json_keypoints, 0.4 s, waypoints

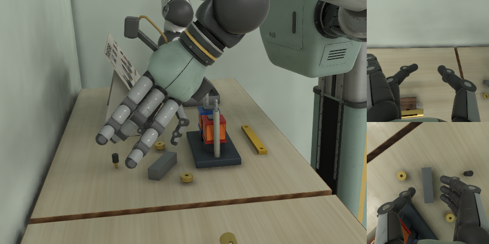R 569 130 94, 27 23 -94, 71 -70 3, 52, tips 0 -36 145, 23 33 146, 0 34 146, -23 34 147. L 753 543 295, 67 -26 -70, -36 -93 1, 41, tips 0 30 144, 23 -101 130, 0 -29 146, -23 -102 130. Base. Camera 880 1139 517, -32 -88 -34, -93 36 -5
{"right": {"points": [536.6, 102.5, 206.4, 543.0, 155.4, 93.1, 594.0, 104.9, 95.2], "thumb": [0.0, -35.7, 145.0], "index": [23.0, 33.4, 146.5], "middle": [0.0, 33.9, 146.3], "ring": [-23.0, 34.2, 146.8]}, "left": {"points": [672.6, 574.1, 378.4, 741.8, 513.9, 295.1, 764.0, 571.1, 294.8], "thumb": [0.0, 30.2, 144.4], "index": [23.0, -101.3, 130.4], "middle": [0.0, -28.8, 146.5], "ring": [-23.0, -102.1, 129.7]}, "base": [0.0, 0.0, 0.000]}

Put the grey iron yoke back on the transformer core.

{"right": {"points": [537.9, 103.1, 139.2, 544.1, 156.3, 25.8, 595.6, 105.3, 27.9], "thumb": [0.0, -34.6, 145.1], "index": [23.0, 32.6, 146.5], "middle": [0.0, 34.2, 146.3], "ring": [-23.0, 33.1, 146.8]}, "left": {"points": [672.7, 574.2, 378.3, 741.7, 513.6, 295.0, 764.1, 571.5, 294.7], "thumb": [0.0, 30.4, 144.3], "index": [23.0, -102.5, 129.4], "middle": [0.0, -29.4, 146.4], "ring": [-23.0, -102.5, 129.5]}, "base": [0.0, 0.1, 0.000]}
